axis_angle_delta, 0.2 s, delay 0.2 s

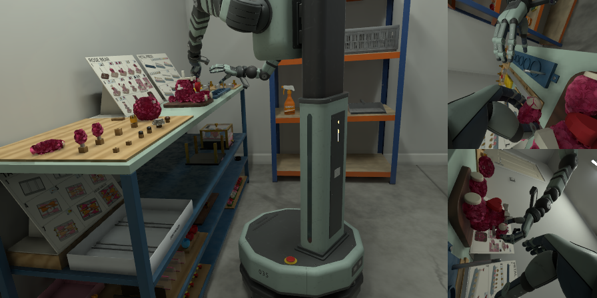R 631 -195 899, 81 46 -38, -10 73 67, 81, tips 13 -11 103, 18 89 104, 3 89 105, -11 90 102. L 655 -51 899, 34 20 -92, -48 88 2, 32, tips 13 -16 104, 20 -61 105, 5 -61 105, -8 -37 46. Base. Camera -676 1108 1026, 67 -68 -28, -72 -69 -7

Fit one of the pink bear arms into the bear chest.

right position: 0.0 0.0 0.0; rotation: -0.86 -0.48 -0.18 0.1; thumb: 0.0 0.0 0.0; index: 0.0 0.0 0.0; middle: 0.0 0.0 0.0; ring: 0.0 0.0 0.0
left position: -0.1 0.0 -0.4; gripper: 1.7; thumb: 0.1 -1.6 -0.3; index: -0.2 0.9 -0.2; middle: 0.0 0.8 -0.3; ring: 0.0 0.0 0.0
base: 0.0 0.0 0.0
